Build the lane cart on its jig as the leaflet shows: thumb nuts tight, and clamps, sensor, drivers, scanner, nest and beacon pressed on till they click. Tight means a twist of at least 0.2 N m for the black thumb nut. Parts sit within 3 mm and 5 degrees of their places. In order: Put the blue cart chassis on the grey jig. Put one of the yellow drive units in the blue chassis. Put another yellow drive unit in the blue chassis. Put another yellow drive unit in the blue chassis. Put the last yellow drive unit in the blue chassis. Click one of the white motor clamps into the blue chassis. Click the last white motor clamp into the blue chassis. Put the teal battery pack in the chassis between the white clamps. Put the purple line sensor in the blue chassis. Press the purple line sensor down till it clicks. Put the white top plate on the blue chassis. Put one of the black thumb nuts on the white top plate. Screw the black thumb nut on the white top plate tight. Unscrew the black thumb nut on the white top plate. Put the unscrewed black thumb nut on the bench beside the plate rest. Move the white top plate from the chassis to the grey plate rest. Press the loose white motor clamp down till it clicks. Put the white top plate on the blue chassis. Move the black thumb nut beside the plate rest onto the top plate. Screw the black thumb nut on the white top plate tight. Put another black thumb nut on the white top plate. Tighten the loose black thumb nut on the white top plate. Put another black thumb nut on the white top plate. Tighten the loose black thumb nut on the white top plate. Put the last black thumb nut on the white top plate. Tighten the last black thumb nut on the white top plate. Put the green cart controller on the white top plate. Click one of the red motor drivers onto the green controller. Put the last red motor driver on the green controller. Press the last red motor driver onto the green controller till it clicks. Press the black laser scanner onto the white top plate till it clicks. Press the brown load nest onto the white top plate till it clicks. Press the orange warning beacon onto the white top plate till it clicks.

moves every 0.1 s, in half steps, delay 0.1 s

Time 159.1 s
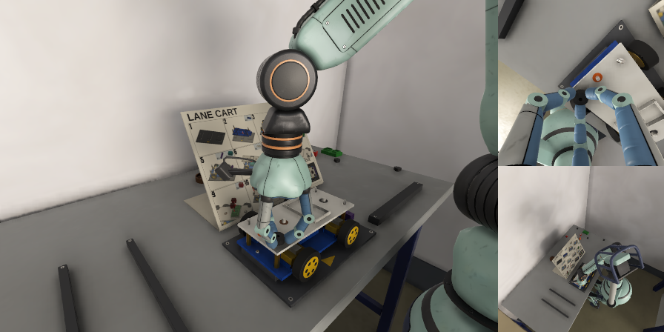C521 R513561342500600500567500574019t500482646i515508646m484508646e582446344

R502502500500602500500
R502502500500564500500
R502502500500522498500
hold
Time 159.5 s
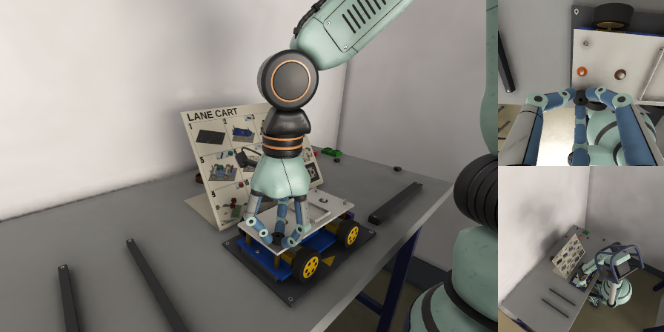C521 R513561342500600500597500524019t500483646i514508646m484508646e582446344

hold
R502502500500494500500t500510496i489494495m511494495
R500502500500490500500t500503499i496498499m504498499
R500502500500486500500t500499500i501500500m499500500
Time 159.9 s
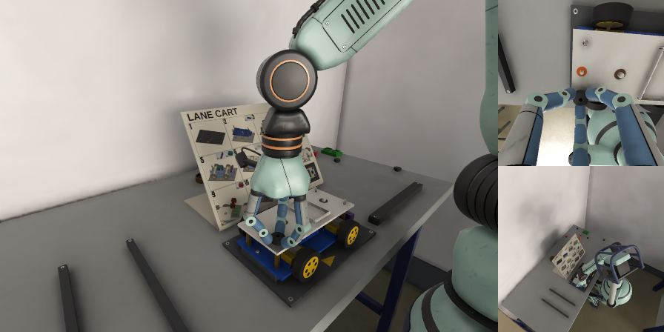C521 R513561342500600500597500526019t500482646i515509646m483508646e582446344

R500502500500476500500t500497500i503501500m497502500
R500502500500440500500t500496500i503502500m497502500
R500502500500402500500i503501500
R502500500500384500500i502501500m499501500
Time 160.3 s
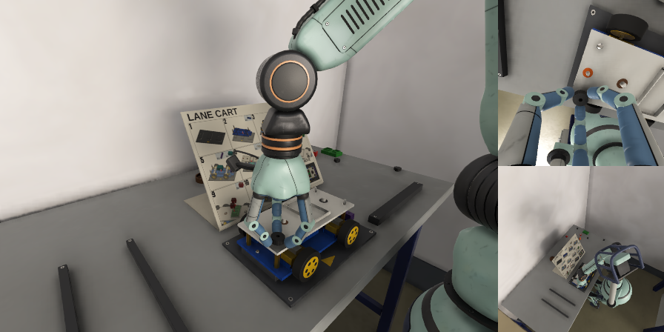C521 R513561342500600500583500556026t500479646i517510646m480510646e582446344

R502500500500382500500t500499500i502501500m499501500
R500500500498382500500t500499500i502501500m499501500
R500500500498382500500t500499500m499502500
R500500500500384500500t500499500m500501500
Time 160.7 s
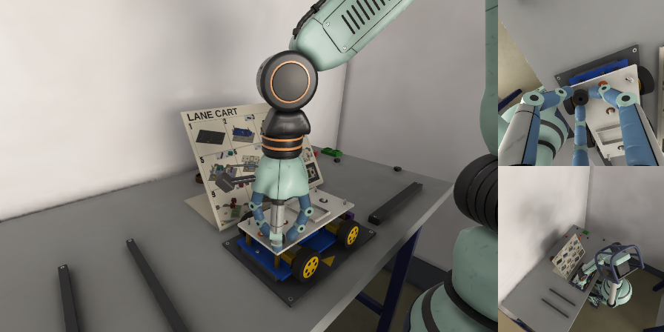C521 R513561342501600500497500600030t500477646i520511646m479511647e582446344

R502500498500382500500m500501500
R502500500498382500500
R502500502498384500500
R500500502500384500500
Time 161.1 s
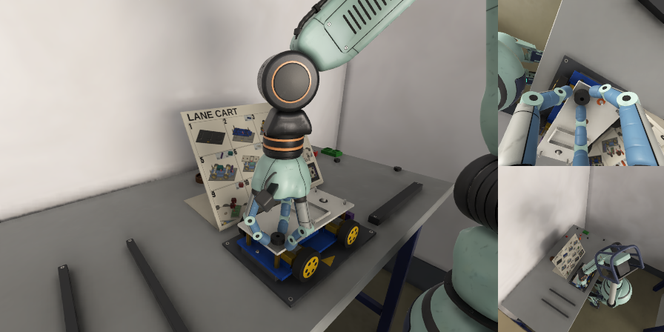C521 R514561342501600500428500570031t500477646i520512646m479512647e582446344

R500500502500382500500
R500500502498382500500
R500500502498382500500
R500502502500382500500
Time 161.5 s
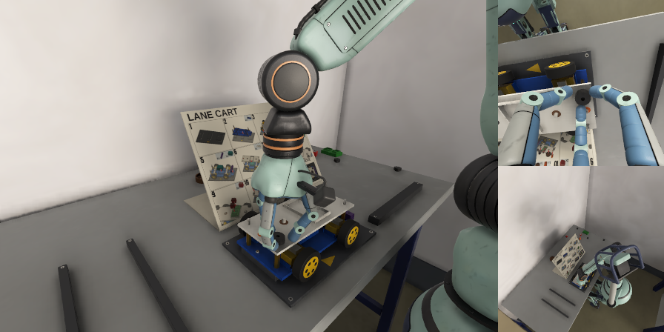C521 R513561342500600500401500487031t500477646i520512646m479512647e582446344

R500500502500384500500
R498500500500384500500
R498500500500382500500
R498500500500380500500
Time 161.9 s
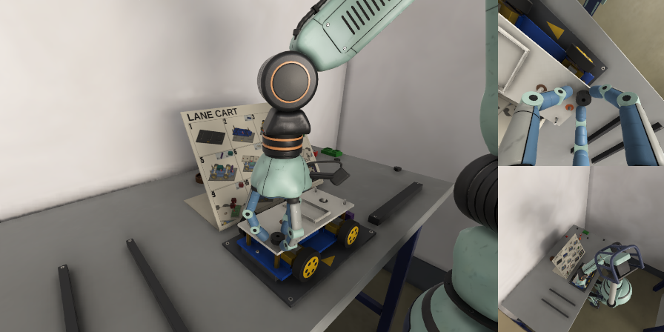C521 R513561343500600500447500415031t500477646i520512646m479512647e582446344

R498500502500380500500
R498500500500384500500
R498500500498384500500
R500500500498384500500
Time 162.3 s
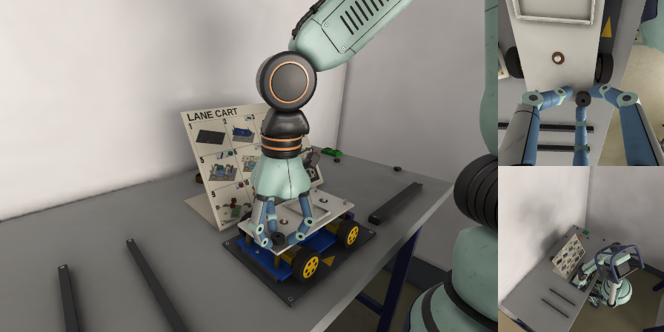C521 R513561342500600500534500406031t500477646i520512646m479512647e582446344

R500500500500384500500
R498500498500384500500
R498500498500390500500
R500500498500432500500
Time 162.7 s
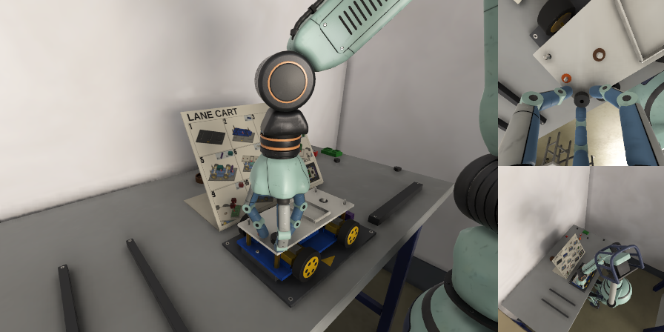C521 R513561342501600500594499466031t500477646i520512646m479512647e581446344

R500500500500476500500
R500500500
hold
Rt500504500i496498500m504498500
R500500500500504500500
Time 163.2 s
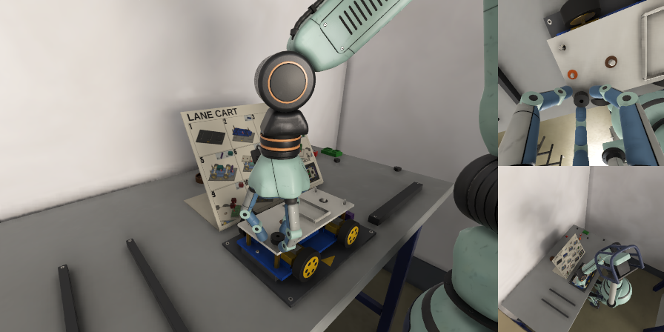C521 R513561342501600500599499485031t500477646i520512646m479512647e581446344

R500500500500508500500t500504500m504498500
R500500500500508500500t500504500i496498500m500500499
R500500502500510500500t500504500m500500499
R500500502500514500500t500504500i499499500
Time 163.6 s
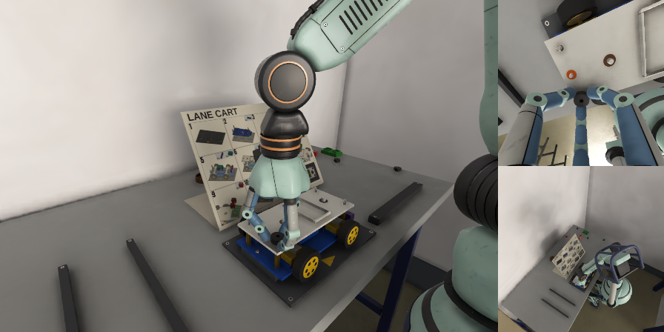C521 R513561342501600500598499480023t500482646i516509647m481511647e581446344

R500500500500524500500t500501500
R500500500500558500500t500504498i493496497m508495497
R502500502500596500500t500509495i486493493m514492494
R502500502502614500500t500511495i484492492m515491493
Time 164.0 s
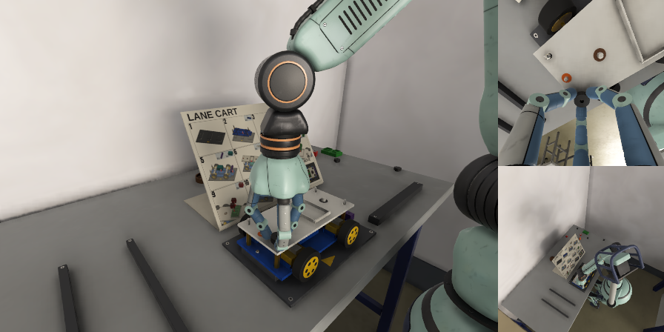C521 R513561342501600500585499448020t500484646i516508646m482511646e581446344

R500500502502616500500t500511495i484492491m516490492
R500500502500616500500m515489492
R502500502500618500500t500510495i483493491
R500500500502616500500
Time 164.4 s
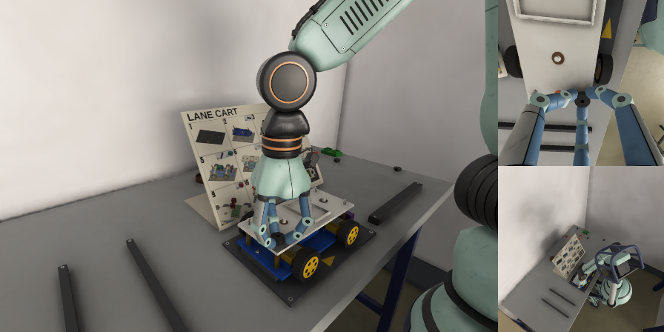C521 R513561343501600500514499401019t500486646i516508646m483512646e581446344

R500500500502616500500
R500500502500620500500
R500500502500616500500
R500500502502618500500
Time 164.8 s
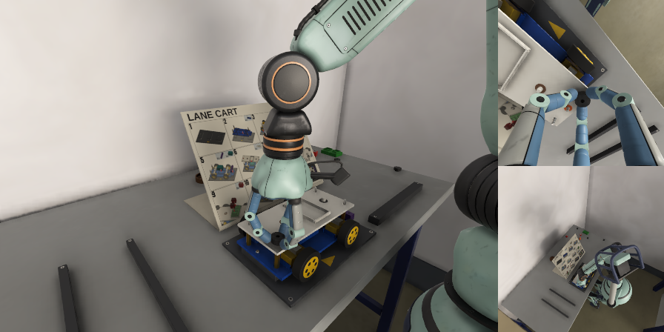C521 R514561342500600500433500426019t500485646i516508646m484511646e582446344

R500500502502618500500
R500500502500616500500i481494491m512489493
R500500502500618500500
R500500502500616500500
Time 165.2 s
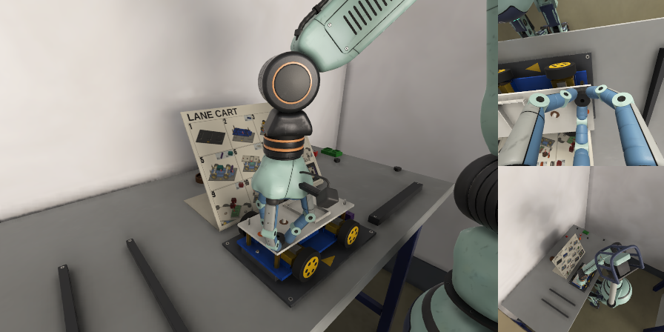C521 R514561342500600500400500505019t500485646i516508646m484511646e582446344

R500500502502616500500
R499500504502618500500i480495490
R499500504500618500500
R500500502500618500500
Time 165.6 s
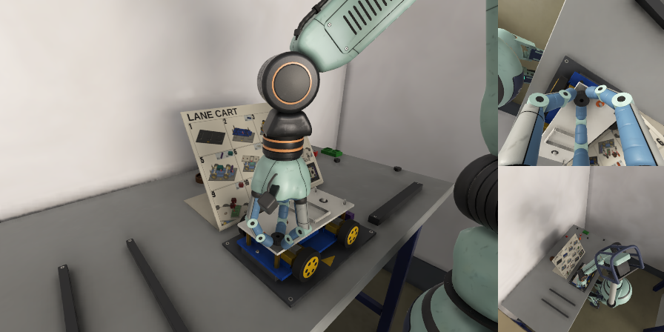C521 R513561341500600500441500581019t500484646i516507646m484509646e582446344

R502500502500616498500
R502500502500616498500
R502500502502618500500
R502500502502616500500
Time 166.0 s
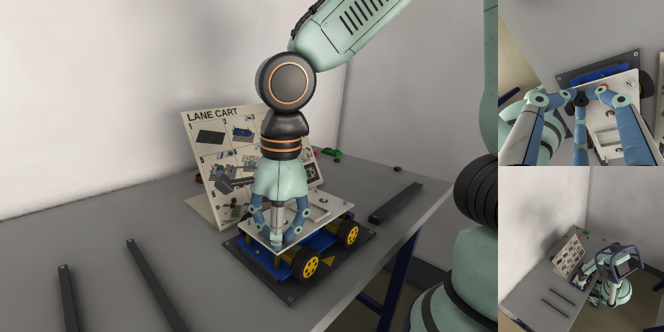C521 R513561341500600500525500597019t500484646i514508646m483509646e581446344

R502500502500616500500i483495491m514493492
R502500502500616498500
R502500502500610498500
R502500500502566500500
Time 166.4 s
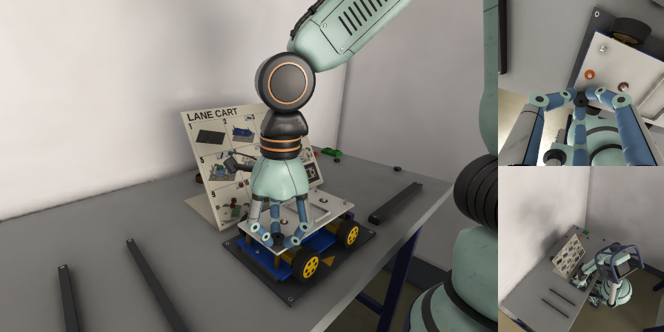C521 R512561342501600500591500542019t500484646i514509646m482509646e581446344

R502500500502524500500i485493491m516493492
hold
hold
R500500500500496500500t500509496i488495495m512494495
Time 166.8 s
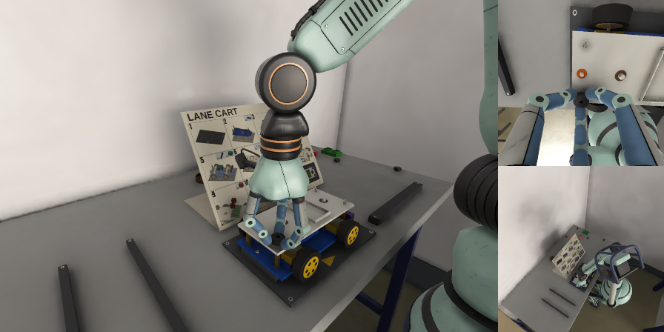C521 R513561342500600500597500523019t500484646i514509645m482509646e581446344

R500500500500492500500t500503499i496498499m504498499
R500500500500486500500t500499500i501500500m499500500
R500500498500476500500t500497500i503501500m498502500
R502500498500440500500t500496500i503502500m497503500
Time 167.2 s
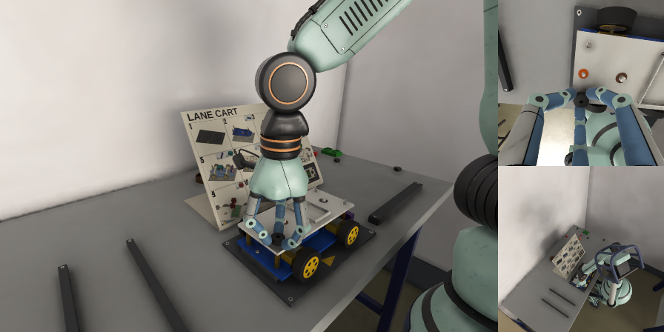C521 R513561342500600500595500531022t500483646i515510646m480509646e581446344

R502500498498402500500
R502500498498384500500t500498500m500500499
R500500500500382500500t500497500i502501500m502499500
R500500500500382500500i502501500m501500500
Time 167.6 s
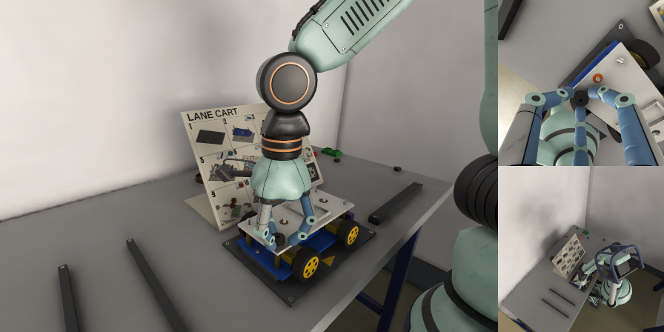C521 R513561342500600500551500586028t500479646i517511646m479511646e581446344

R502500500498380500500i503501500
R502500500498382500500t500499500
R502500500500380500500t500499500
R502500500500380500500
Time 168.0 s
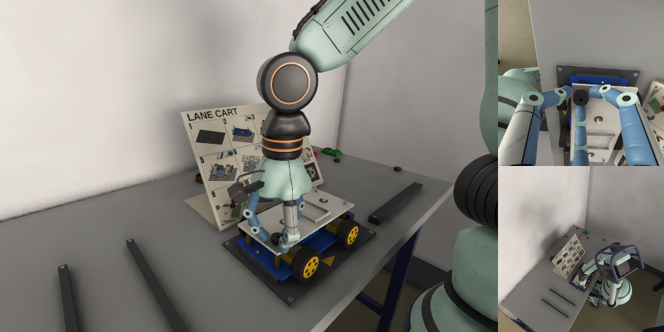C521 R513561342500600500464500593031t500477646i520512646m479511646e582446344

R502500502498384500500
R502500502498382500500
R500500502500382500500
R500500502500382500500
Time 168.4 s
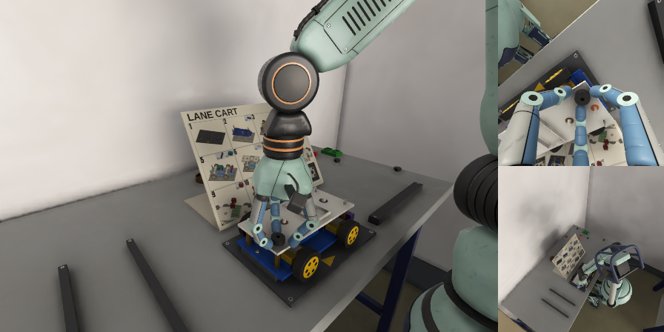C521 R514561342500600500405500531031t500476646i521512646m479511646e582446344

R500500502500382500500
R500500502498380500500
R498500502498384500500
R498500502500384500500
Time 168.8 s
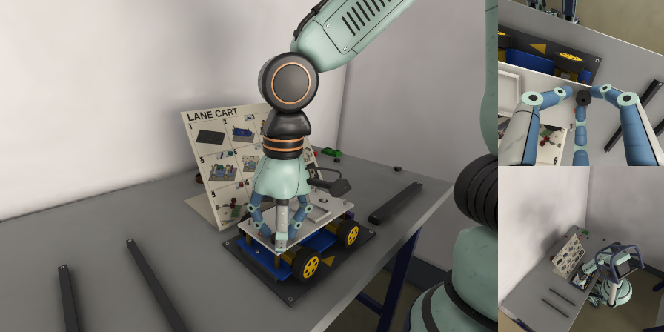C521 R513561342500600499416500445031t500476646i521512646m479511646e582446344

R498500500500384500500
R500500500500380500500
R498500500500382500500
R498500500500382500500
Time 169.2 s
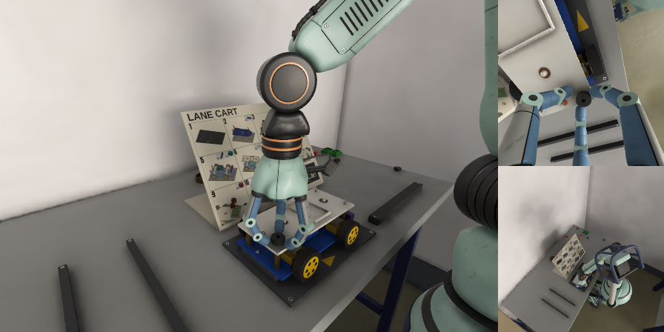C521 R513561343500600500490500400031t500476646i521512646m479511646e581446344

R498500500500384500500
R498500500500382500500
R498500498498380500500
R500500498498384500500
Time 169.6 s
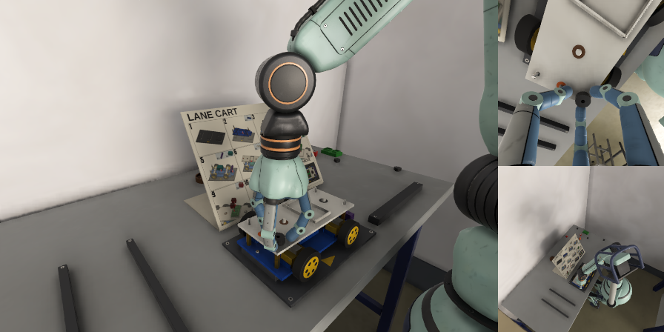C521 R513561342501600500572500430031t500476646i521512646m479511646e581446344

R500500500500392500500
R500500500500430500500
hold
hold
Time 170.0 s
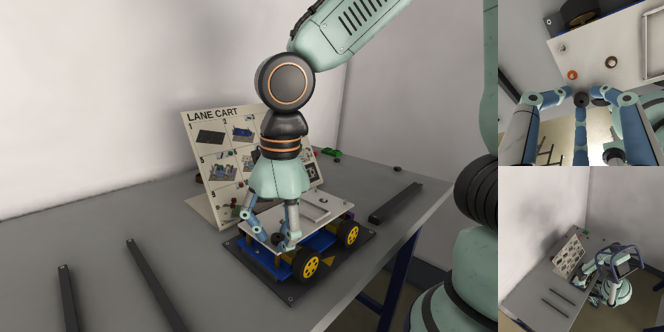C521 R513561342501600500599499486031t500476646i521512646m479511646e581446344

R500500500500500502500
hold
R500500500500500500500
Rt500504500i496497500m504498500
R500500500500504500500
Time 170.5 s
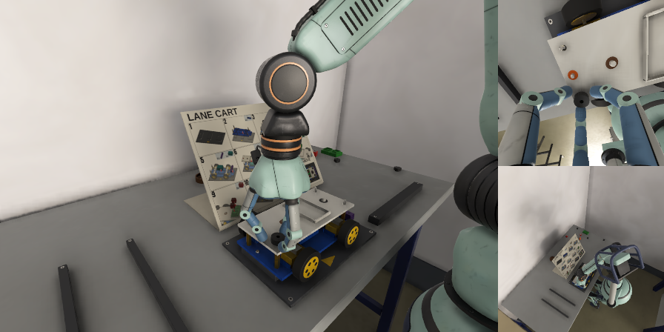C521 R513561342500600500599500486031t500476646i521512646m479511646e581446344

R500500500500508500500t500504500
R500500500500510500500t500504500i496498500m499501500
R500500500500510500500t500504500i496498500
R500500500500512500500t500504500i498499500
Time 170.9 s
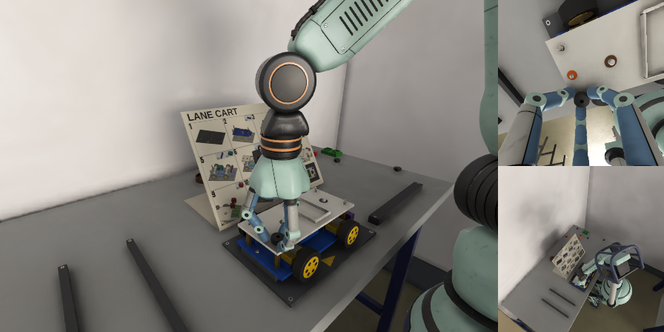C521 R513561342500600500598500481024t500481646i517510647m481511647e581446344

R500500500500524500500t500504500i501500500
R500502500500560500500t500501499i497498498m503499499
R502502502500596500500t500504498i491496496m507496497
R502500502500614500500t500505497i488495495m509495496
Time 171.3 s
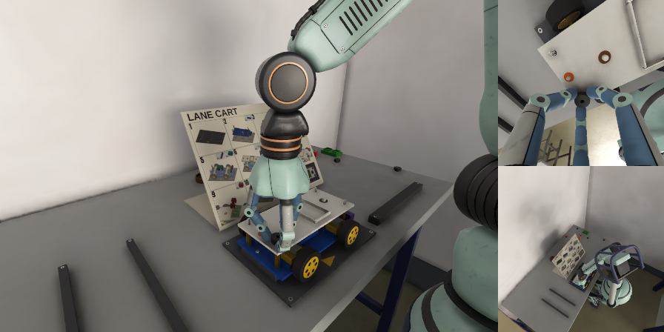C521 R512561342500600500591500458022t500484647i517509647m480512647e581446344

R502500500500616500500t500506497i488496495m510494496
R500500500500620498500t500507497i487496494m511492495
R500498500500616498500t500508496i485496493m512491494
R500500500502616500500t500509496i483496492m513490493
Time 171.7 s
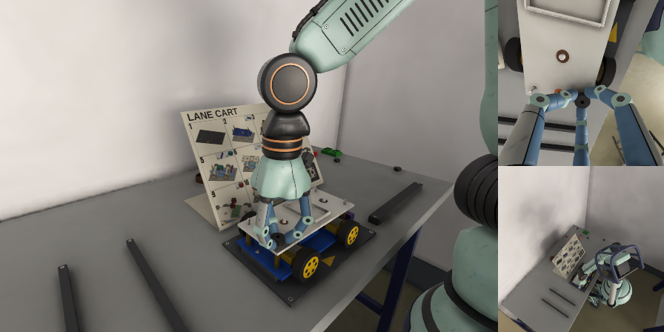C521 R513561343501600500526499403019t500486645i516506646m482511646e581446344

R500500500502618500500t500510495i481495491m515489492
R500498500500616500500
R498498502500620500500i481496491
R498500502502618500500m514489492
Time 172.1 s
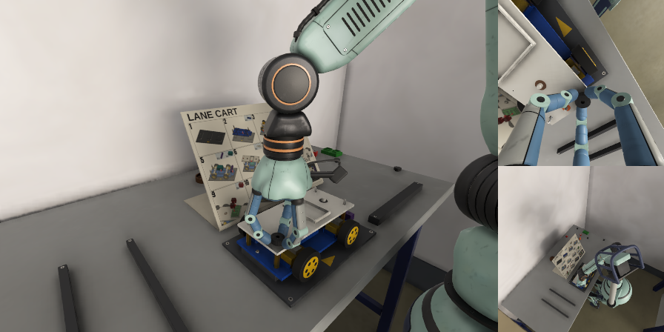C521 R514562342501600500442500419018t500486645i516506646m483511646e582446344

R498500502502616500500
R498498502502616500500i480497490
R497498504500618500500
R497500504500618500500i479498490m513489492
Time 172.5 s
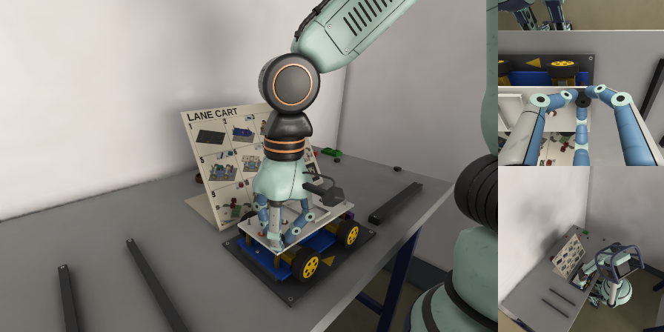C521 R514562342501600500400501494018t500486645i516506646m483511646e582446344

R497500504502616500500
R499500504502618500500
R499500504502618500500
R499500506502616500500i479499491m513491493
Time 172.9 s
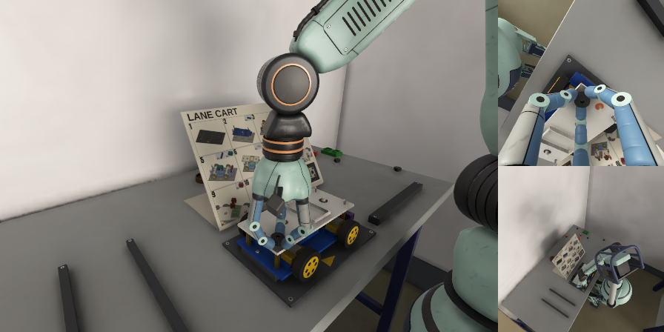C521 R513562341500600500433500574018t500485646i516506646m483510646e581446344

R501500506500618500500
R501500504500618500500
R501500504502620498500
R503500505502616498500
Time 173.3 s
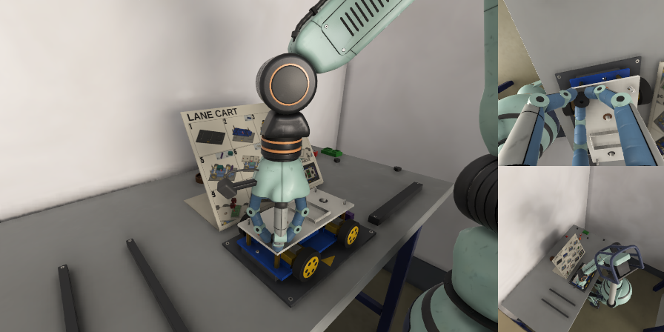C521 R513562341500600499515501599018t500485646i515506646m482509646e581446344

R504500503500616500500
R504500503500616500500
R502500502502608498500t501511495i482498492m517493492
R502500502502568498500
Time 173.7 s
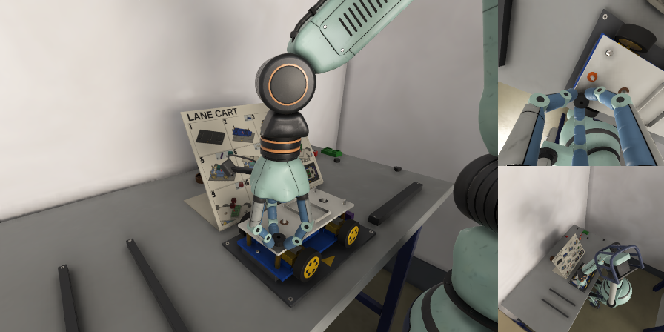C521 R512562342500600499586500551018t500485646i513508646m480508646e581446344

R502500500500524500500
Ri483496491m518493491
hold
Rt500507497i487496494m514495494
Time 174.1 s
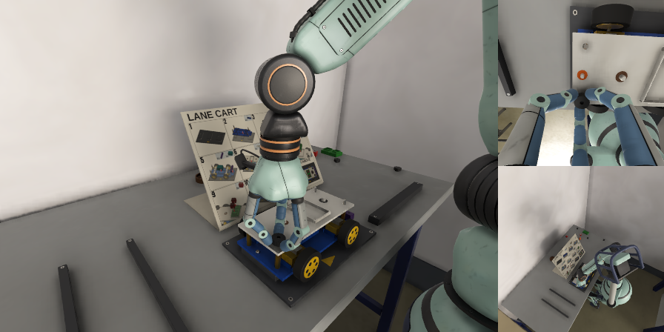C521 R512562342500600500597500523018t500486645i513509646m480509646e581446344

R502500498500496500500t500502499i495499498m505498498
R502500498500490500500t500499500i501501500m499500500
R502500498500486500500t500497500i502502500m497501500
R502500498500476500500t500495500i504503500m496503500
R502500498500438500500t500493500i506504500m496504500
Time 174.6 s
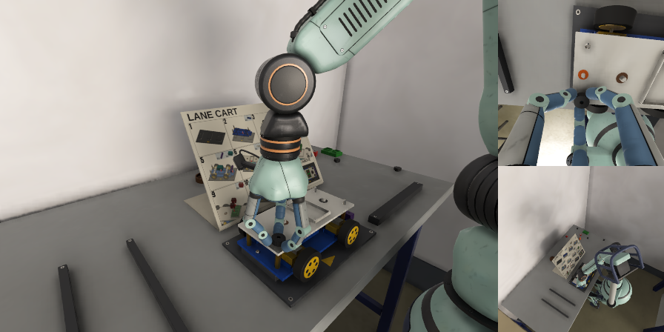C521 R512562342500600500596500528022t500484646i515509646m478509647e581446344

R502500500500402500500t500493500i505502500m500502500
R500500500500384500500t500496500m503500500
R500500498500382500500
R502500498498380500500
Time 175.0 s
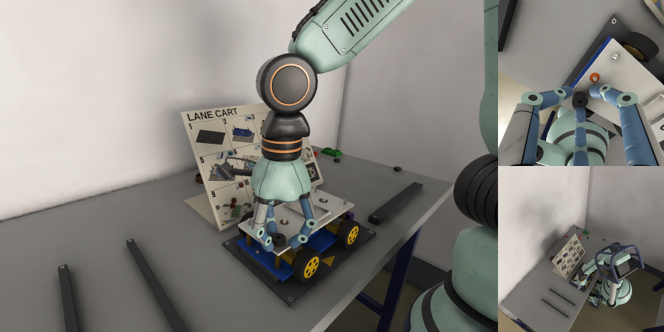C521 R513562342500600500561500579033t500476646i520512646m477512646e581446344

R502500500498384500500m501500500
R502500502500382500500
R502500500500382500500
R502500500500382500500
